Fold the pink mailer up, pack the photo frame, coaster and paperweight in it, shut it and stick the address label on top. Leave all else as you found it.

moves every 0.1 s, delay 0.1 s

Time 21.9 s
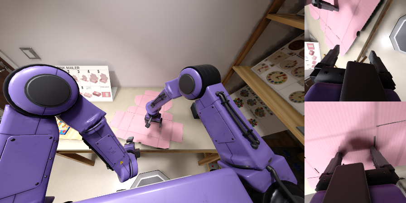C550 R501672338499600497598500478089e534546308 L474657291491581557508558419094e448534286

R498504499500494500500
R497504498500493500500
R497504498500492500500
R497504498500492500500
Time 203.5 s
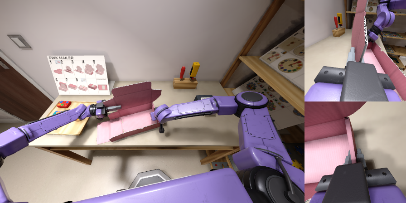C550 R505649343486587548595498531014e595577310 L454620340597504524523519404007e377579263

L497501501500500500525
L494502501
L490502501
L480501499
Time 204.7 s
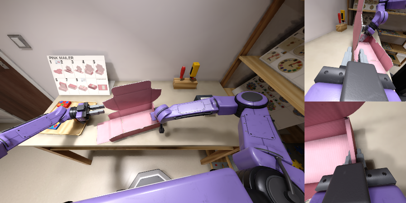C550 R505649343486587548595499531013e595577310 L429621336596513526524512404017e372576253

L487516507483493513494
L489519507483494513500
L491520507483494513500
L494521507483493512500
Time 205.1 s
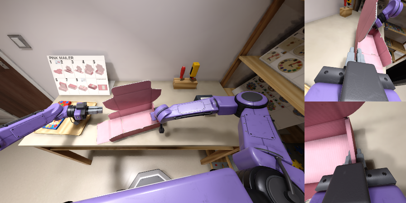C550 R505649343486587548595499531013e594577310 L425626338590534528532496405011e371572252

L498520507484492512496
L503519508484492511500
L508519509484493510495
L511519510485493508500
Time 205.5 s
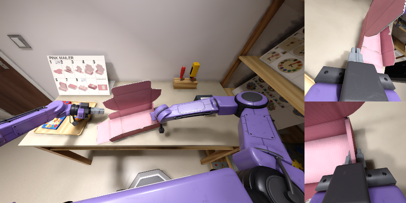C550 R505649343486587548595499531013e594577310 L427632341581552528542482411000e373567256

L512518509486493508500
L513516508487493507500
L515514507489494506500
L518512507493496504500
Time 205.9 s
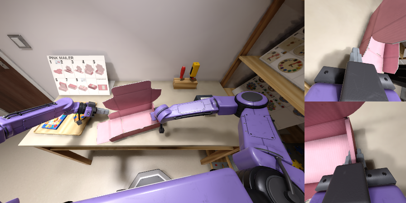C550 R505649343486587548595499531013e594577310 L432638344574563525551472419000e377563263

L519510507
L514507505
hold
hold
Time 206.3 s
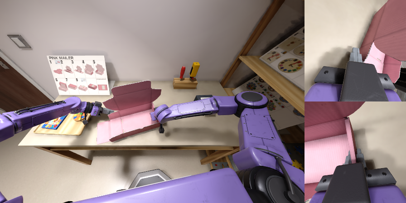C550 R505649343486587548595499531013e594577310 L438640345572565524553471420000e380563266

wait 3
L499502503
L499502504
R500513502 L499502504
hold
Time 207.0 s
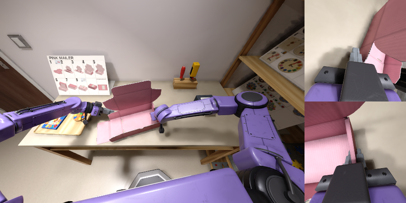C550 R505649343486587548595499531013e594577310 L437640346572565525553471420000e380563266

hold
L500502501499500500500
L501502498497497499500
L501502493495494498500
L502502489493491497500
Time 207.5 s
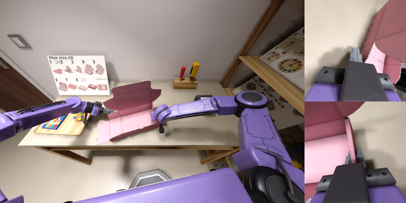C550 R505649343486587548595499531013e594577310 L438641345572565525555469422000e379562266

L502502487492490497500
L503502488491488496500
L503501489490487496500
L504501490489486495500
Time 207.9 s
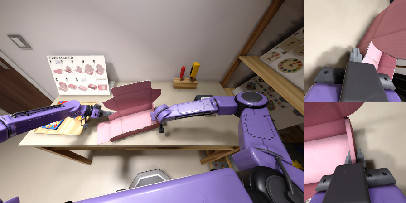C550 R505649343486587548595499531013e594577310 L439640341571564528563460434000e377560261

L506502491489486495500
L508502491488485495500
L509502491488483495500
L510502492489482497500
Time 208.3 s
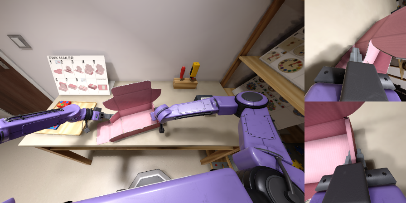C550 R505649343485587548595499531013e595577310 L441640338569564533571447454000e376557259

L511503493491481499500
L514503493492480501500
L515504493492480503500
L518504493492481506500
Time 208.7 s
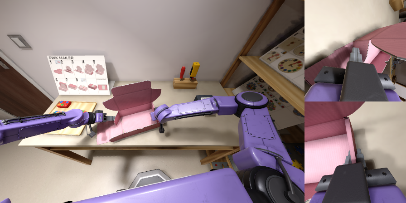C550 R505649343485587548595499532013e595577310 L445641336560568542579443479000e378551259

L520504494492482508500
L522503495493482510500
L522503497494482510500
L522503500495483511500
